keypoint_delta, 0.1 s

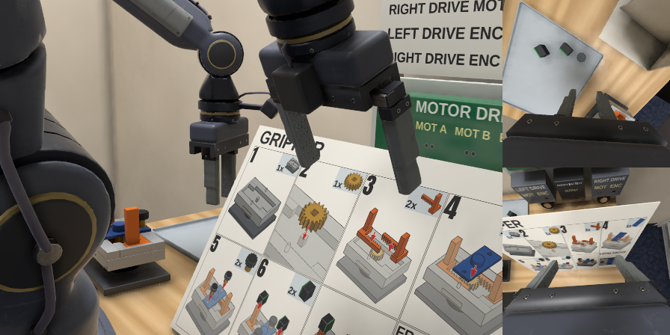R 94 108 495, 33 91 26, 61 0 -79, 110. L -47 242 873, 0 100 0, -45 0 -89, 38. Base. Camera 379, 0 22 98, 100 -1 0

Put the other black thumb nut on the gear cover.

R500500500 L515505499510499497491499504 B500500500
